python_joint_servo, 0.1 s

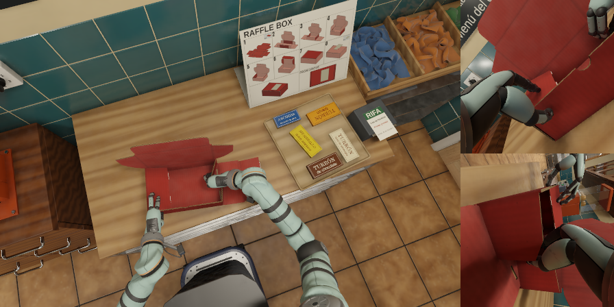R joints 18 22 -13 105 74 -77 -48, 481 -129 38, 51 7 -86, 10 98 14, 0, tips 14 34 104, 18 45 105, 4 41 105. L joints 11 18 -39 124 0 -79 64, 429 71 69, 45 -6 -89, -88 13 -46, 49, tips 17 -20 103, 17 -74 108, 4 -89 105. Torso joints 309. Base. Camera 256 -112 1010, 28 -10 -95, -33 -94 1
right.servo_j([0.307, 0.379, -0.227, 1.835, 1.287, -1.338, -0.831])
right.gripper.move(0.000)
right.move_thumb(0.014, 0.034, 0.104)
right.move_index(0.018, 0.045, 0.105)
right.move_middle(0.004, 0.041, 0.105)
left.servo_j([0.184, 0.306, -0.684, 2.162, 0.002, -1.376, 1.120])
left.gripper.move(0.049)
left.move_thumb(0.017, -0.020, 0.103)
left.move_index(0.017, -0.074, 0.108)
left.move_middle(0.004, -0.089, 0.105)
torso.move(0.309)
base.move(0.000, 0.000, 0.000)

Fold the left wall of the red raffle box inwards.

right.servo_j([0.312, 0.375, -0.231, 1.813, 1.292, -1.333, -0.848])
right.move_thumb(0.010, 0.064, 0.087)
right.move_index(0.015, 0.021, 0.090)
right.move_middle(0.004, 0.030, 0.097)
left.servo_j([0.175, 0.310, -0.697, 2.129, -0.030, -1.335, 1.132])
left.gripper.move(0.048)
left.move_thumb(0.015, -0.011, 0.104)
left.move_index(0.017, -0.071, 0.108)
base.move(0.000, 0.000, -0.001)
